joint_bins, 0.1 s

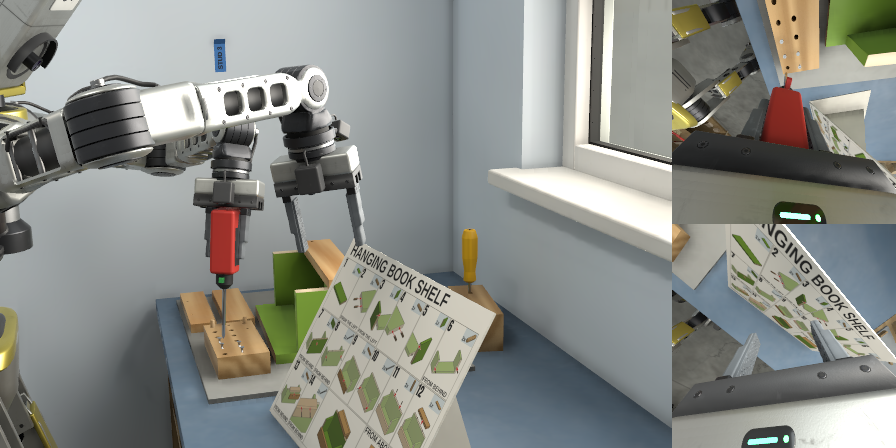R joints 122 60 -114 96 -80 84 -27, 482 -330 308, 17 0 -98, 85 -50 15, 72. L joints 75 22 -71 100 91 -93 -40, 388 -2 222, -16 -25 -95, 90 -44 -4, 42. Torso joints 443. Base. Camera 150 -1550 613, 26 94 -22, 96 -27 -3

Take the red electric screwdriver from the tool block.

128 128 128 128 128 128 128 166 128 132 128 136 124 129 156 74 128 128 128 128
